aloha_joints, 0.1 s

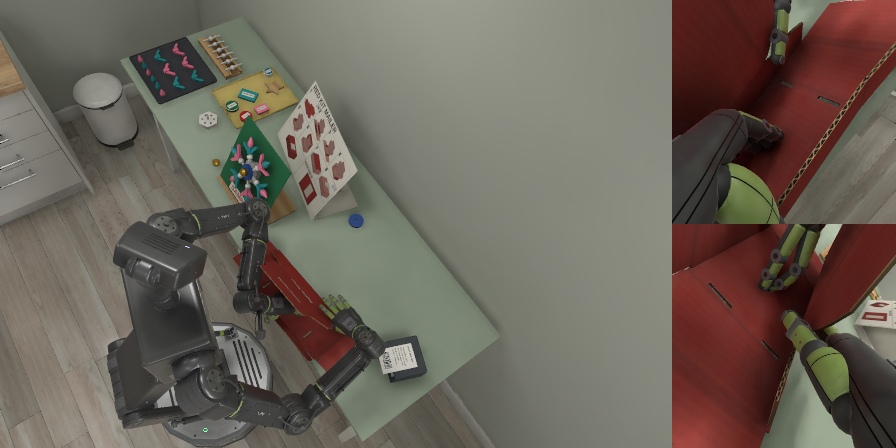R joints 39 22 -28 78 77 -91 -89, 496 -117 868, 19 16 -97, -38 92 8, 31, tips 57 104 74, 27 145 94, 4 154 102, -18 145 97, -40 123 85. L joints 63 15 -103 126 20 -102 105, 318 -19 865, 2 0 -100, -100 9 -2, 96, tips 16 9 123, 21 -105 125, 4 -107 125, -12 -107 122, -28 -103 103. Torso joints 453. Base. Camera 160 -472 2444, 25 40 -88, 92 -37 10
[1.094, 0.256, -1.790, 2.204, 0.355, -1.786, 1.827, 1.00, 0.016, 0.009, 0.123, 0.021, -0.105, 0.125, 0.004, -0.107, 0.125, -0.012, -0.107, 0.122, -0.028, -0.103, 0.103, 0.681, 0.392, -0.489, 1.365, 1.348, -1.596, -1.561, 0.32, 0.057, 0.104, 0.074, 0.027, 0.145, 0.094, 0.004, 0.154, 0.102, -0.018, 0.145, 0.097, -0.040, 0.123, 0.085, 0.453, 0.000, 0.000, 0.000]

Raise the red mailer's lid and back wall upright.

[1.090, 0.261, -1.782, 2.188, 0.380, -1.767, 1.817, 1.00, 0.016, 0.008, 0.123, 0.021, -0.106, 0.124, 0.003, -0.107, 0.126, -0.012, -0.106, 0.122, -0.028, -0.104, 0.102, 0.682, 0.393, -0.501, 1.370, 1.336, -1.600, -1.573, 0.29, 0.055, 0.105, 0.074, 0.035, 0.139, 0.101, 0.004, 0.154, 0.102, -0.018, 0.145, 0.097, -0.040, 0.123, 0.085, 0.453, 0.000, 0.000, 0.000]
